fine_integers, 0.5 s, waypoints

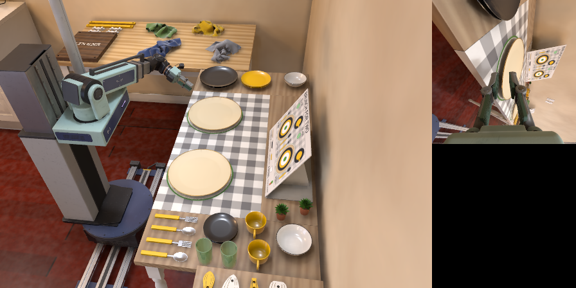R 424 409 63, 83 -33 -45, 43 -14 89, 20. Camera 855 -1214 1181, -13 72 -68, 99 14 -4
42352,40945,6322,17356,12159,7192,1972

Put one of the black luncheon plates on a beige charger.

42609,57914,8991,17315,17115,7685,1972
